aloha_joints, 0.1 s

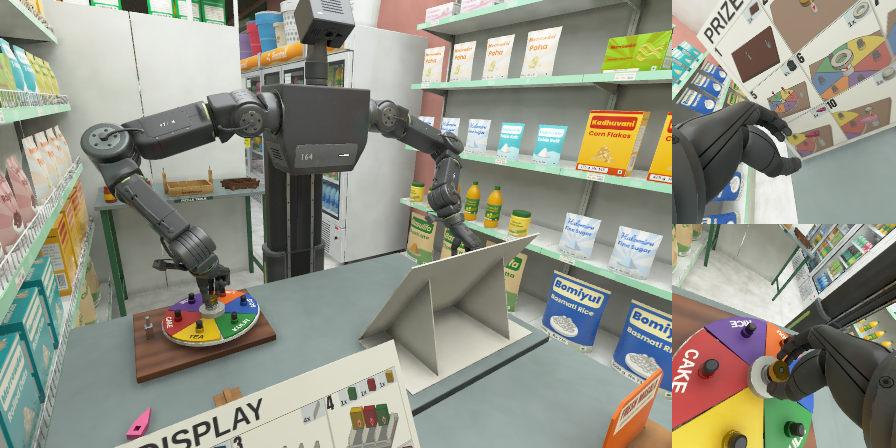R joints -22 77 -22 115 90 -77 -128, 182 -351 87, 0 0 -100, -86 50 0, 32, tips 12 17 105, 20 62 105, 5 62 106, -8 33 55, -18 33 50. L joints 1 74 -43 127 10 -59 83, 379 320 121, 0 0 -100, -97 -26 0, 31, tips 13 -17 105, 20 -61 106, 6 -61 106, -9 -34 56, -18 -33 50. Torso joints 879. Base. Camera 970 -470 540, -81 49 -32, 50 86 3
[0.025, 1.289, -0.749, 2.212, 0.181, -1.036, 1.454, 0.39, 0.013, -0.017, 0.105, 0.020, -0.061, 0.106, 0.006, -0.061, 0.106, -0.009, -0.034, 0.056, -0.018, -0.033, 0.050, -0.385, 1.342, -0.392, 2.004, 1.562, -1.348, -2.240, 0.40, 0.012, 0.017, 0.105, 0.020, 0.062, 0.105, 0.005, 0.062, 0.106, -0.008, 0.033, 0.055, -0.018, 0.033, 0.050, 0.879, 0.000, 0.000, 0.000]

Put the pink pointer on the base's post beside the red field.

[0.025, 1.289, -0.749, 2.212, 0.181, -1.036, 1.454, 0.38, 0.013, -0.017, 0.104, 0.020, -0.061, 0.106, 0.006, -0.062, 0.106, -0.009, -0.034, 0.056, -0.017, -0.033, 0.050, -0.373, 1.369, -0.426, 1.998, 1.598, -1.297, -2.224, 0.31, 0.012, 0.020, 0.105, 0.020, 0.059, 0.105, 0.005, 0.058, 0.106, -0.008, 0.033, 0.055, -0.017, 0.033, 0.050, 0.879, 0.000, 0.000, 0.000]
